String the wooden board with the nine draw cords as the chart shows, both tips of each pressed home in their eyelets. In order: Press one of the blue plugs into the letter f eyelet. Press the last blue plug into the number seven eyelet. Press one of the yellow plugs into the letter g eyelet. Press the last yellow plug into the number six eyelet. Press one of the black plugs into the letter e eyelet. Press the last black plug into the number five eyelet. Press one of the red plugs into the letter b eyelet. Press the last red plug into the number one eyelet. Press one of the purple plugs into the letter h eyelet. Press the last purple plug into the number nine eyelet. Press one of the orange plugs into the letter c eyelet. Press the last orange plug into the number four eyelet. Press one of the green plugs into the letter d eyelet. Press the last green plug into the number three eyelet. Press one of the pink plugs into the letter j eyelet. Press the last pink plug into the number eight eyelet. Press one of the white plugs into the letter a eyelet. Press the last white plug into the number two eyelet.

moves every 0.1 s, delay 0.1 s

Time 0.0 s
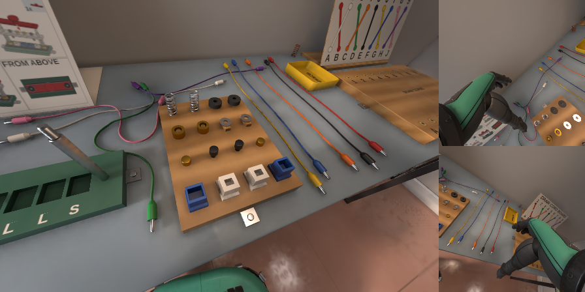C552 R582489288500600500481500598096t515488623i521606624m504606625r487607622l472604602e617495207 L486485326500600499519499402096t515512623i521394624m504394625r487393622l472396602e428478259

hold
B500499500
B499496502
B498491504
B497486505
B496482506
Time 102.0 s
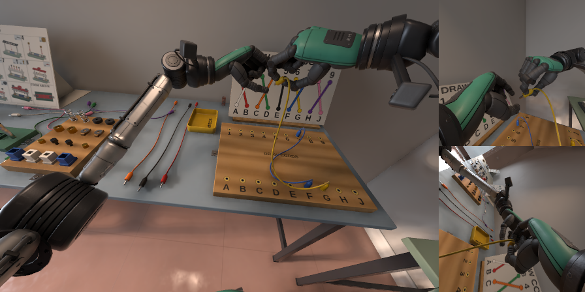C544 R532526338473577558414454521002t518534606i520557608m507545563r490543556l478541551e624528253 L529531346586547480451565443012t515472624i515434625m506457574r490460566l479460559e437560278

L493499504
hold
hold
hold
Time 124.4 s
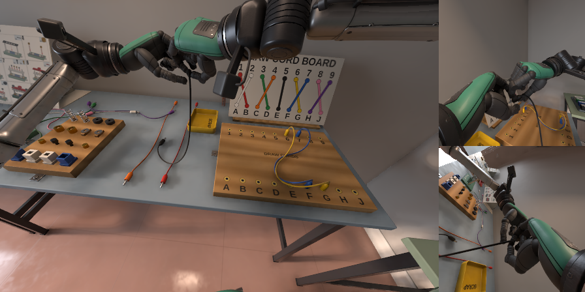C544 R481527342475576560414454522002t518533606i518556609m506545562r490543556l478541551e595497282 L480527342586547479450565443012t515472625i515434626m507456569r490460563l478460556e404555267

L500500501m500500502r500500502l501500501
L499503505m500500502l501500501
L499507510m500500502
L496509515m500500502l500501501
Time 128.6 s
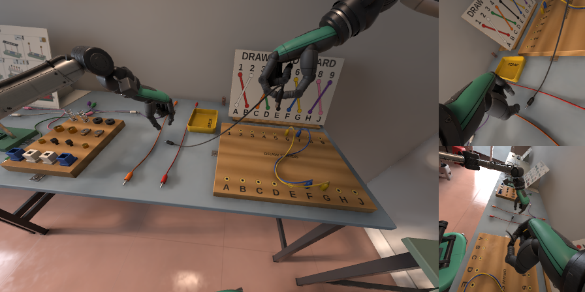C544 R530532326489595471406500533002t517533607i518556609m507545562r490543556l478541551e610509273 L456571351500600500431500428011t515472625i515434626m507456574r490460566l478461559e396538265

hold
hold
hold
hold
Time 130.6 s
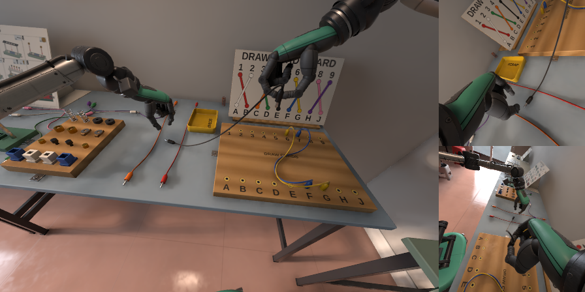C544 R530532326489595471406500533002t517533607i518556609m507545562r490543556l478541551e610509273 L456571351500600500431500428011t515472625i515434626m507456574r490460566l478461559e396539265

hold
hold
hold
hold
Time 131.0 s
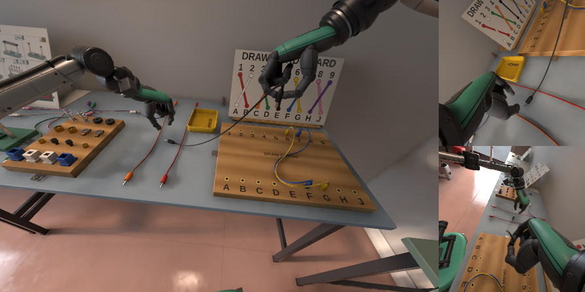C544 R530532326489595471406500533002t517533607i518556609m507545562r490543556l478541551e610509273 L456571351500600500431500428011t515472625i515434626m507456574r490460566l478461559e396539265

hold
hold
hold
L501504499500495500500
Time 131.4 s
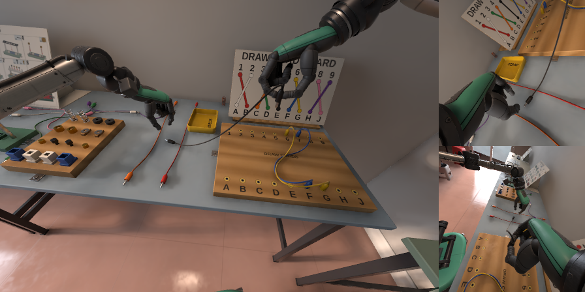C544 R530532326489595471406500533002t517533607i518556609m507545562r490543556l478541551e610509273 L456571351500600500431500428011t515472625i515434626m507456574r490460566l478461559e396539265

L502509498500490500500
L503515496500485499500
L504519496500481499500
L504521496500481500500
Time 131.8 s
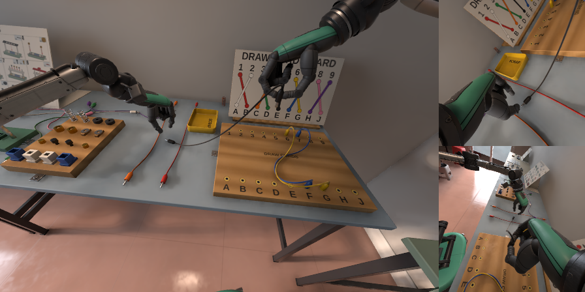C544 R530532326489595471406500533002t517533607i518556609m507545562r490543556l478541551e610509273 L457575351500600500441500419011t515472625i515434626m507456574r490460566l478461559e394540263

L504519497500484500500
L502516498500490500500
L501513498500496500500
Rt499507496i503488491 L500510499
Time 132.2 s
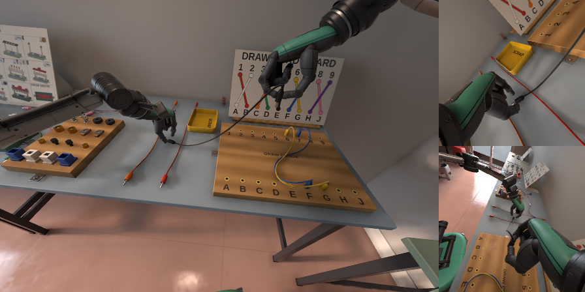C544 R530532326489595471406500533002t517533607i518556609m507545562r490543556l478541551e610509273 L458583349500600500461500408011t515472625i515434626m507456574r490460566l478461559e394542262

L500507500e500499500
hold
Lt500497500i500503500
Lt500494500i500505500
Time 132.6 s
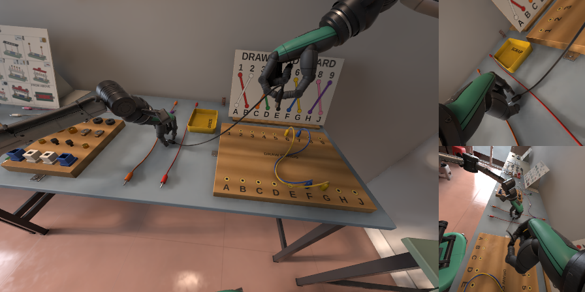C543 R530532327489595471406500533002t517534607i518556609m507545562r490543556l478541551e610509273 L458586349500600500462500407011t515472625i515434626m507456574r490460566l478461559e394543262

Li500505500
Lt500494500i500506500
Lt500495500i501506500
Lt500494500i501506500
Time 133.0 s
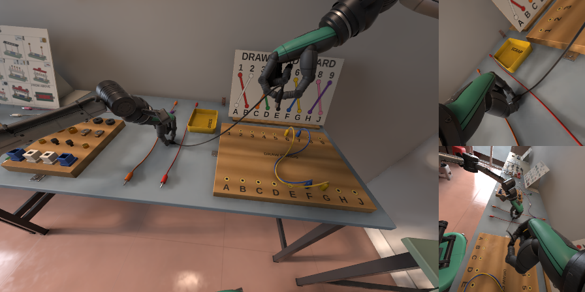C543 R530532327489595471406500533002t517534607i518556609m507545562r490543556l478541551e610509273 L458586349500600500462500407004t515467625i515440626m507456574r490460566l478461559e394543262

Lt500496499i500504499
Lt501492497i501507497m500500499r500500498l501500499
Lt501488495i502511495m500500497r500500497l501500497
Lt501487496i502512496r500500497
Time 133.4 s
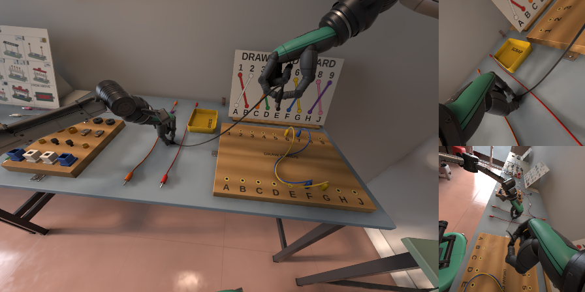C543 R530532327489595471406500533002t517534607i518556609m507545562r490543556l478541551e610509273 L458586349500600500462500407001t515466625i516442626m507456574r490460566l478461559e394543262

Lt501487496m500500497r500500497l501500497
Lm500500497r500500497
Lm500500497r500500497l501499498
Lm500500497r500500497l500500498
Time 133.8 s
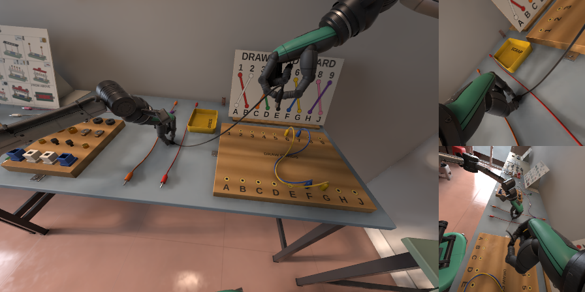C543 R530532327489595471406500533002t517534607i518556609m507545562r490543556l478541551e610509273 L458586349500600500462500408001t515465625i516443626m507456570r490460562l479461555e394543262

hold
Lm500500497r500499497l500500498
L500497500
L500493500m500500497l500499499
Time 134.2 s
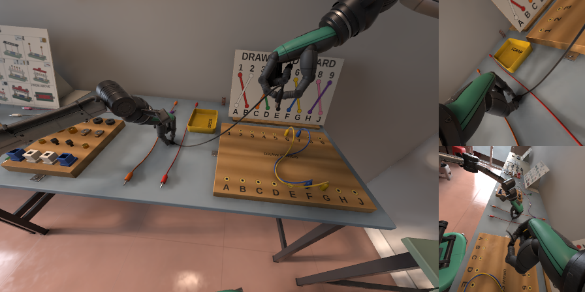C543 R530532327489595471406500533002t517534607i518556609m507545562r490543556l478541551e610509273 L458586349500600500462500407001t515465625i516443626m507456566r490460558l479460553e394543262

L502485499500500499500
L505479498501502497500t502487496m500499498r499499499l500499499
L511474497501504493500
L518470496501507488500
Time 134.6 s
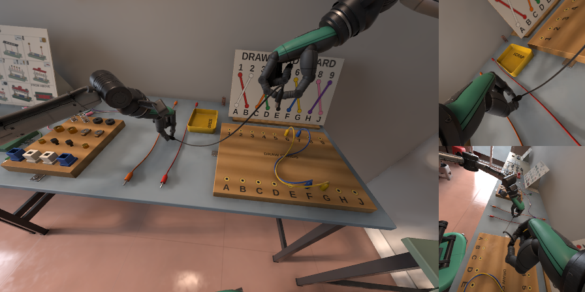C544 R530532327489595471406500533002t517534607i518556609m507545562r490543556l478541551e610509273 L460579349504600500460502408001t515465624i516443626m507455563r490459557l478459552e394541262

L525467495502509484500r500498499l500499499
R500501499 L529466494502511481500
R503504497500503500500 L531466493502512479500
R508509495500506500500 L531466494502512478500e504507503
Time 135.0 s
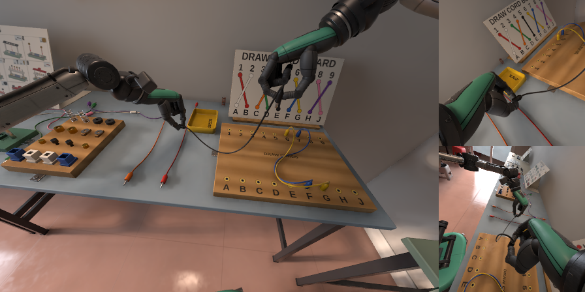C544 R530533326489595471406500533002t517534607i518556609m507545562r490543556l478541551e610509273 L472565347528596501450515415001t515465624i516443626m507455563r490457556l478458551e394542262

R514518491500511501500 L531466494502512478500
R520527487499516502500 L532466494502512478500
R525533483499520502500 L533467494502512479500
R527537481500522502500 L533467494502512479500
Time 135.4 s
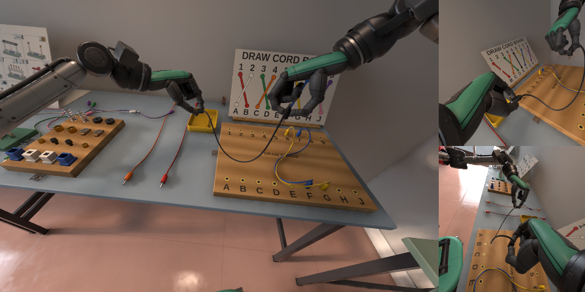C544 R537542322482595473414499551002t517534607i518556609m507545562r490543556l478541551e618516264 L487549344557582496444536426001t515465624i516443626m507455563r490457556l478458550e397546264

R527538480500522502500 L532467494502512478500
R525537481499521502500e510547453 L532469495502511478500
R521536484499517501500 L530472495502510480500
R516534487499513500500 L526475496502509483500
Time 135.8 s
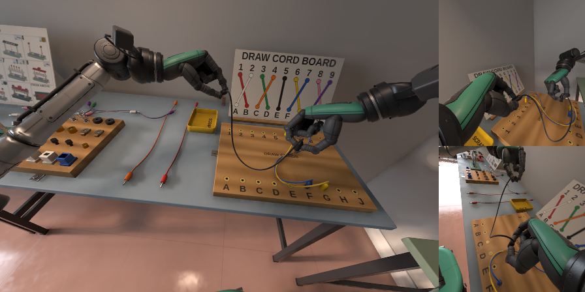C544 R547558314471594480435496576002t517534607i518556609m507545562r490543556l478541551e625538244 L502534342578560486446556437001t515465624i516443626m507455563r490457556l478458550e407553270

R509531491500508500500 L519482497501507487500
R504526494 L512488498501505492500
R501520493 L506494499500502496500
R499515492
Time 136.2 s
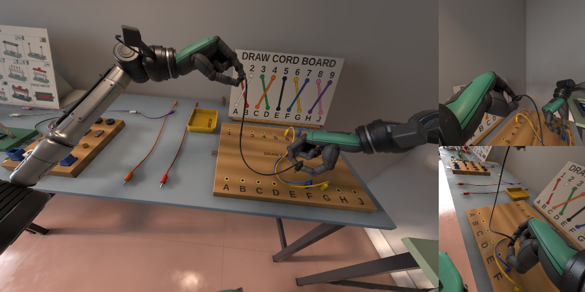C544 R551571311469593483443496582002t516534607i518556609m507545562r490543556l478541551e625548232 L510527340586547480450565443001t515465624i516443626m507455563r490457556l478458550e417557273

R499510493
R499505494t502510495i502488493
R500502496
hold
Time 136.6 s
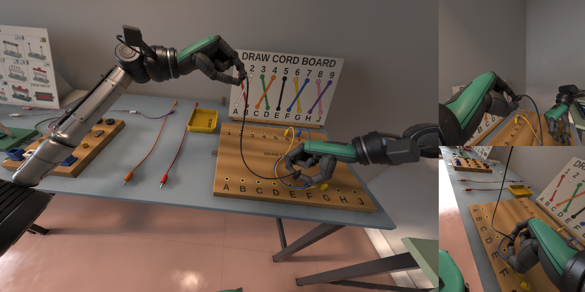C544 R551575308469593483443496582001t517534606i524555609m507545562r490543556l478541551e624550228 L510527340586547479451565442001t515465624i516443626m507455563r490457556l478458550e417558274

Rt502508496i495491495
Rt502505498i493494497
Rt502504498
Rm500500501
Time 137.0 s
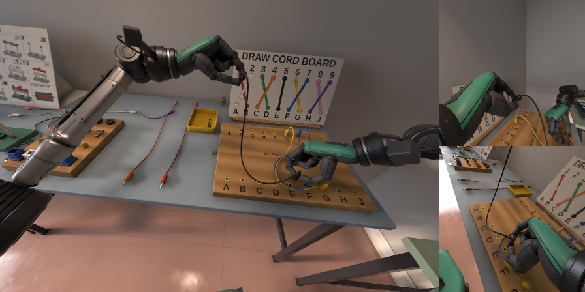C544 R551575308469593483443496582002t517534607i519556610m507545562r490543556l478541551e624551227 L510527340586547479451565442001t515465624i516443626m507455563r490457556l478458550e417558274

Rt501505497l501500501
hold
hold
Rt501506497i502491495
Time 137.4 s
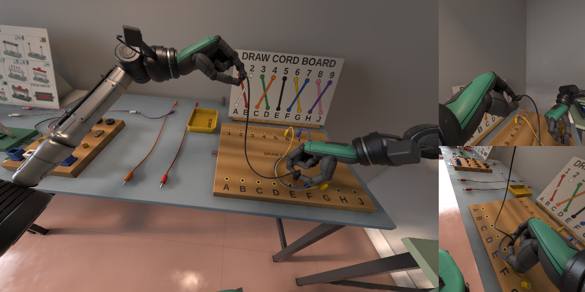C544 R551575308469593483443496582002t517534607i518556610m506545563r490543556l478541551e624551227 L510527340586547480451565442001t515465624i516443626m507455563r490457556l478458550e417558274

hold
hold
Rm500500499l500500499
hold
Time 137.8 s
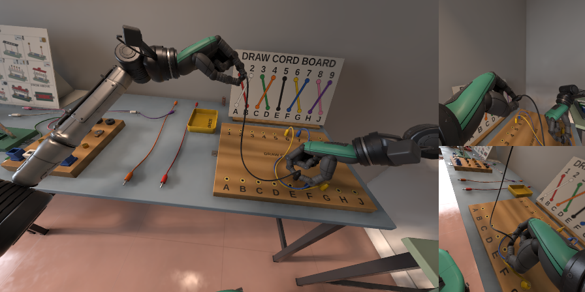C544 R551575308469593483443496582002t518534607i519556610m506545563r490543556l478542551e624551228 L510527340586547480451565442001t515465624i516443626m507455563r490457556l478458550e417558274

Ri501491495
Rt500507497
Ri502490494
Rt501507496
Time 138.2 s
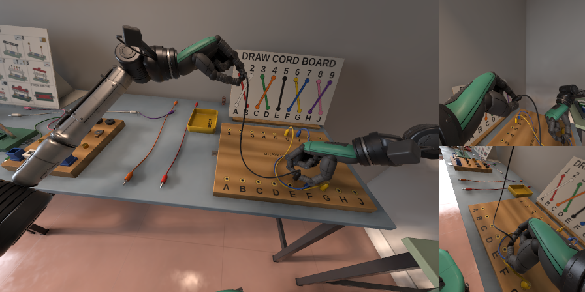C544 R551575308469593483443496582002t517533607i518556610m507545562r490543556l478542550e624551228 L510527340586547480451565442001t515465624i516443626m507455563r490457556l478458550e417558274

Rt501508496
hold
hold
hold
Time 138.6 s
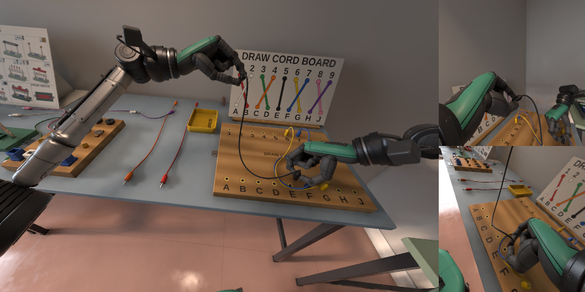C544 R551575308469593483443496582002t518533607i518556610m507545562r490543556l478541550e624551227 L510527340586547480451565442001t515465624i516443626m507455563r490457556l478458550e417558274

Ri502489494 Lt503488496
hold
Rt501509496
Rt501509495
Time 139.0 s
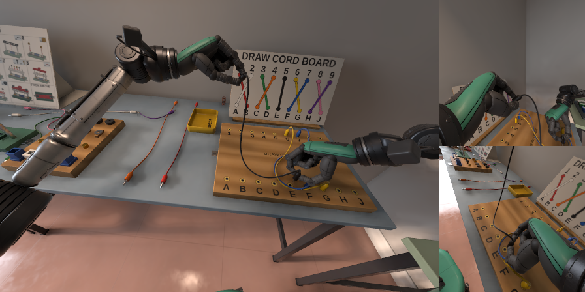C544 R551575308469593483443496582002t518533607i518556610m507545562r490543556l478541550e624551228 L510527340586547479451565442001t516465624i516443626m507455563r490457556l478458550e417558274

hold
Ri503489493
R499500499t501511494i503487492
R498500497500501501500
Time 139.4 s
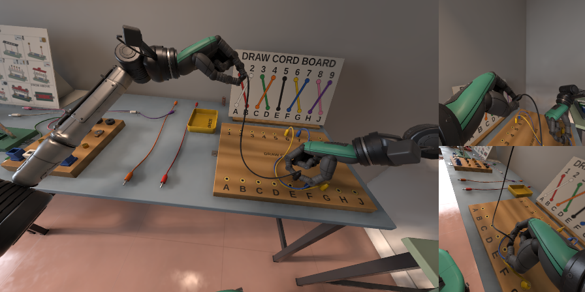C544 R551575308469593483443496582001t517534607i524555610m507545562r490543556l478542550e624551227 L510527340586547479451565442001t516465624i516443626m507455563r490457556l478458550e417558274

R497501497
R497502497500500501500t502511494
R498503497t501512494
R499503498
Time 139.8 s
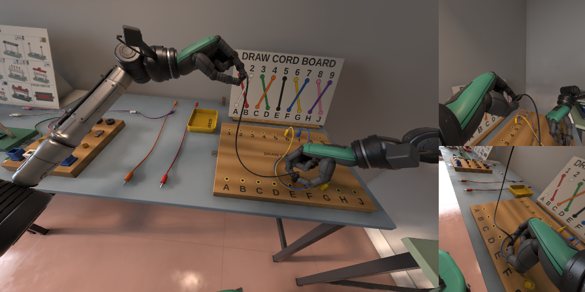C544 R550576307468593483443495582002t517533607i518556610m507545562r490543556l478541550e624551226 L510527340586547479451565442001t516465624i516443626m507455563r490457556l478458550e417558274

R500504500t501512493i503486491
R500505500
R500505500
R500504500
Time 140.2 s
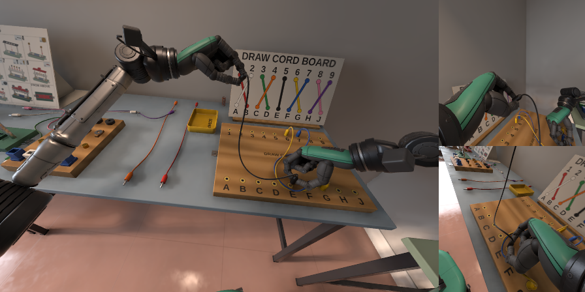C544 R549578306467593483443495582002t517533607i519556610m507545562r490543556l478541550e624552226 L510527340586547479451565442001t516465624i516443626m507455563r490457556l478458550e417558274

hold
R500501499 Lt500488496i502512495
hold
hold
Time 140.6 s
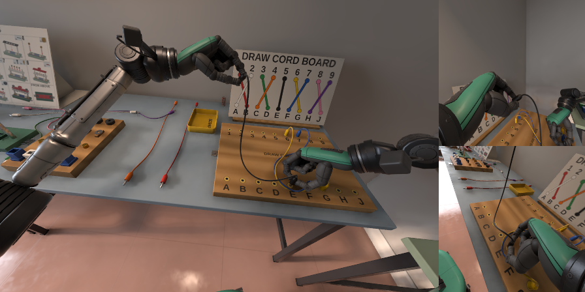C544 R549578306467593483443495582002t517533607i519556610m507545562r490543556l478541550e624552225 L510527340586547480451565442001t516465624i516443625m507455563r490457556l478458550e417558274

hold
hold
hold
hold
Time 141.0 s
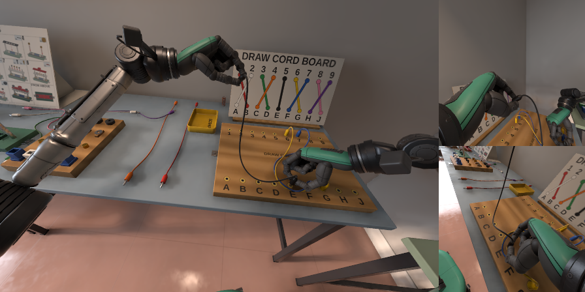C544 R549578306467593483443495582002t517533607i519556610m507545562r490543556l478541550e624552225 L510527340586547479451565442001t515465624i516443625m507455563r490457556l478458550e417558274

hold
hold
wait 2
R500502500
R500503500t502518490i504481487m500500501l500500501
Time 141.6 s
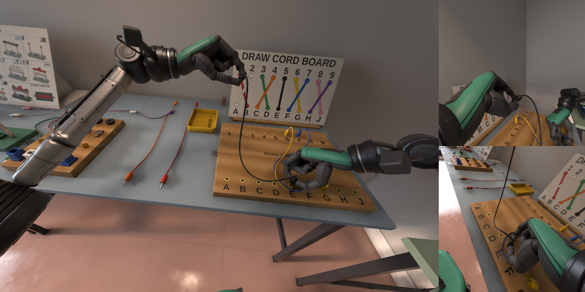C544 R549578306467593483443495582002t517533607i519556610m507545562r490543556l478541550e624552225 L510527340586547479451565442001t515465624i516443625m507455563r490457556l478458550e417558274

R500506499t503521487i505478484
R500509499t503522486i505478483
R500509500l501500500
R501510499 Lt503488496i502511496
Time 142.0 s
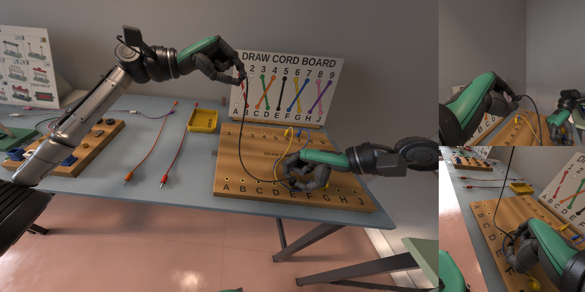C544 R549580307467593483444495582002t518534607i518556610m507545563r490543556l478542551e624552225 L510527340586547480451565442001t515465624i516443625m507455563r490457556l478458550e417558274

R500510499
hold
hold
hold
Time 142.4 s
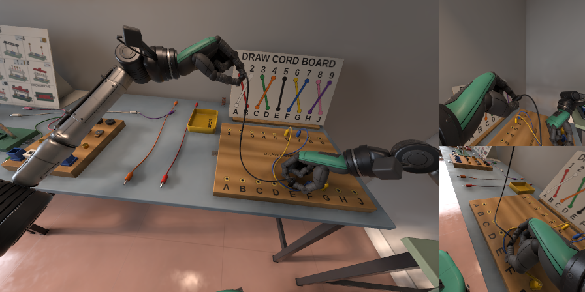C543 R550582307467593483444495582002t518534607i518556609m507545563r490543556l478542551e623552225 L510527340586547480451565442001t516465624i516443625m507455563r490457556l478458550e418558274

hold
hold
R500505499t502519489i505480486r500499501
R500504499t500510495i502492492m500499504r500500503l501498502
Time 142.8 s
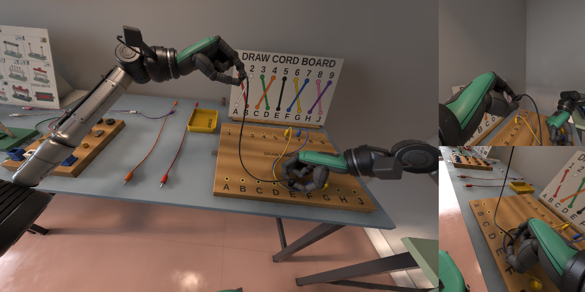C543 R550582307467593483444495582002t518534607i518556609m507545563r490543556l478542551e623552225 L510527340586547480451565442001t516465624i516443625m507455563r490457556l478458550e418558274

R500502499t499498500i499506498m500499508r500497506l501498506
R500501500t499494500i499511499m500499508r500498505l500499505
Rt499492501i499511500m500500503r500499503l500499503
R500498501t499492500i499507500m500500502r500500502l500500502
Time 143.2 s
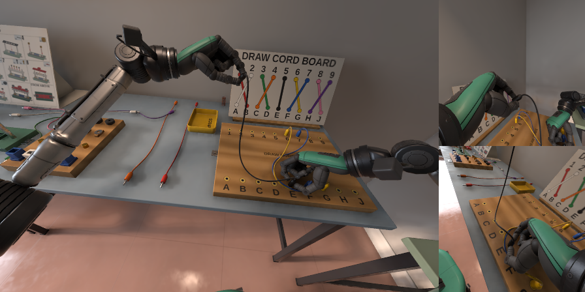C544 R550582306467593483443495582009t518530606i518564608m507544571r490541562l478540556e623552224 L510527340586547479451565442001t516465624i516443625m507455563r490457556l478458550e417558274

R502496501i499502500m500500503r500500502
R505493503i500499500r500500502l500500502e501496502
R509486506t500501500i500499500r500500502 Lt501488496
R511480508501499500500t500502500r500500502
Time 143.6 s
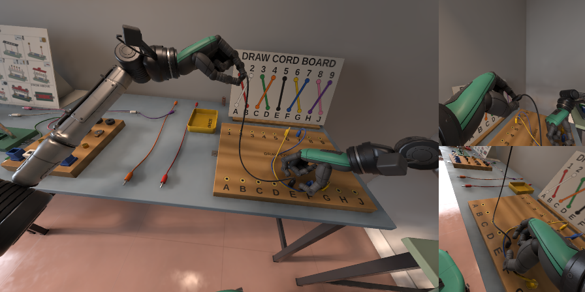C544 R551580307468593483443495582016t517524606i517567608m507544574r490541564l478539558e624552225 L510527340586547480451565442001t516465624i516443625m507455563r490457556l478458550e417558274

R508472510503498500500t500503500l501500501
R501466510506496499500
R491462509511493497500t500501500
R481459508515490496500
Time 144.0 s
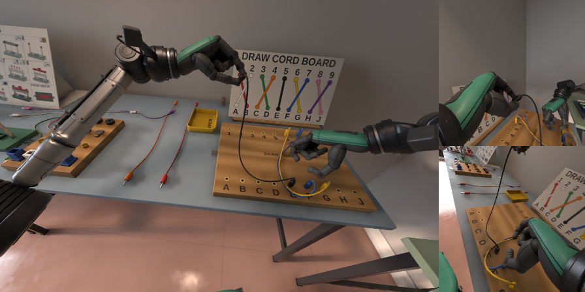C544 R553567312469594488440490579014t517527606i517567608m507544574r490541566l479539560e624550229 L510527340586547480451565442001t516465624i516443625m507455563r490457556l478458550e417558274

R473457507518488495500
R470457506520487495500
R469457506521487495500
R469457506521486495500
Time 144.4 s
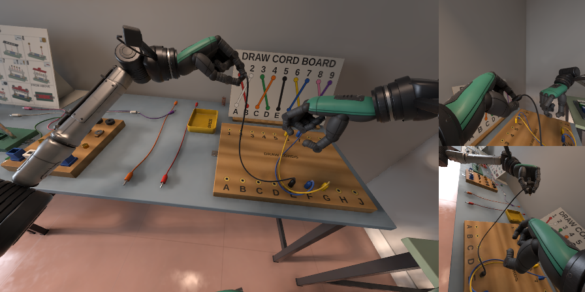C544 R542549316477597510425476562013t517527606i517567608m507544574r490541566l479539560e625543240 L510527340586547479451565442001t516465624i516443625m507455563r490457556l478458550e417558274

R469458506521486495500
R469458506521487495500
R469458506521487495500
R470459506521486496500
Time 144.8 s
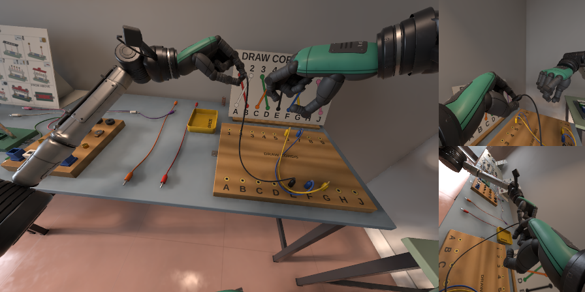C544 R528530319481591536412468536013t517527606i517567608m507544574r490541566l479539560e624529251 L510527340586547479451565442001t516465624i516443625m507455563r490457556l478458550e417558274

R473465507519488496500e491473516
R478474509515490497500e490479515
R484488513510493498500e493488512
R490500517506496499500
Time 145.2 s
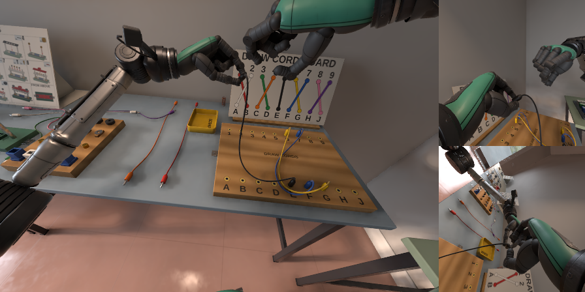C544 R518516324478581554406467512013t517527606i517567608m507544574r490541566l479539560e620516259 L510527340586547479451565442001t516465624i516443625m507455563r490457556l478458550e418558274

R494509519503499500500
R497514520
R498513516
R498509512
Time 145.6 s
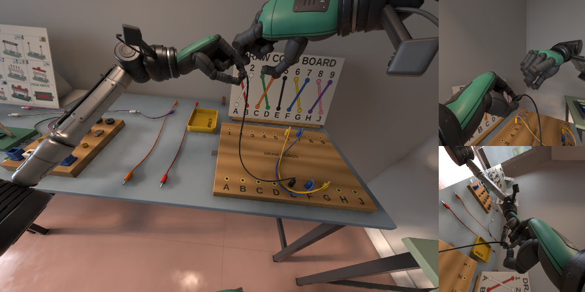C544 R515520332478579557406467509013t517527606i517567608m507544574r490541566l479539560e618514263 L510527340586547480451565442001t516465624i516443625m507455563r490457556l478458550e417558274

R499504506
R500502502
hold
hold
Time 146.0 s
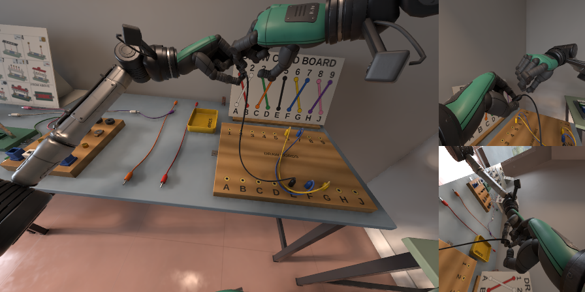C544 R514522334477579557406467509013t517527606i517567608m507544574r490541566l479539560e617513264 L510527340586547480451565442001t516465624i516443625m507455563r490457556l478458550e417558274

hold
R498501502
R495503505499501501500
R493506508499502502500
R492508509499504503500
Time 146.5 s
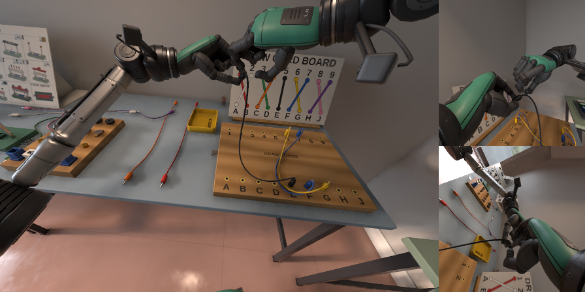C544 R513523336477579556407466510013t517527606i517567608m507544574r490541566l479539560e616513265 L510527340586547480451565442001t516465624i516443625m507455563r490457556l478458550e417558274

R493508508498506506500
R496507506498507508500
R498505503499506508500
R499503502500504507500
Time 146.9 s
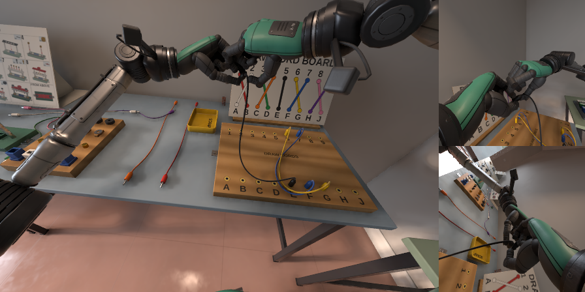C544 R511526339475579556411458519013t517527606i517567608m507544574r490541566l479539560e615512266 L510527340586547479451565442001t516465624i516443625m507455563r490457556l478458550e417558274

R500501501500502504500
hold
R500500500
Rt500502500i500497500
Rt500504500i500495500
Rt500504500
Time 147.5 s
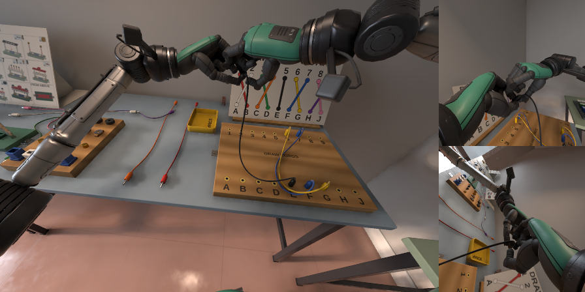C544 R510527339473578557414454522013t517527606i517566608m507544574r490541566l479539560e616513266 L510527340586547479451565442001t516465624i516443625m507455563r490457556l478458550e417558274

Rt500503500i500495500
Rt500502500i500495500
Rt500502500i500495500
Rt500497500i500495500
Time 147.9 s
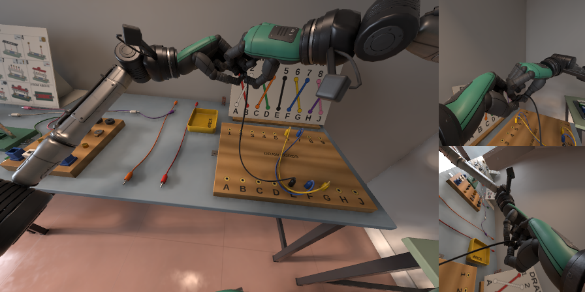C544 R510527339473578557414454521006t517531606i518560608m507544574r490541566l479539560e616513266 L510527340586547479451565442001t516465624i516443625m507455563r490457556l478458550e417558274

Ri500495500
Rt501500500i500499500
Rt501505498i501497497m500500499r500500499l500500499
Rt501509497i501494496m500500497r500500497l500500497
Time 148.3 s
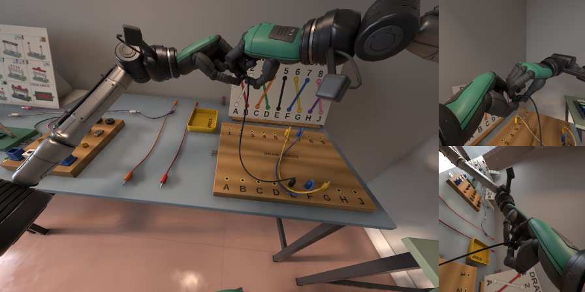C544 R510527339473578557414454521005t517530606i518556609m507544574r490541566l479539560e616513266 L510527340586547479451565442001t516465624i516443625m507455563r490457556l478458550e417558274

Rt501509496i502492495
Rm500500497r500500497l501500497
Rt501509496i502490495m500500497r500500497
Rt500508496m500500497l501501498
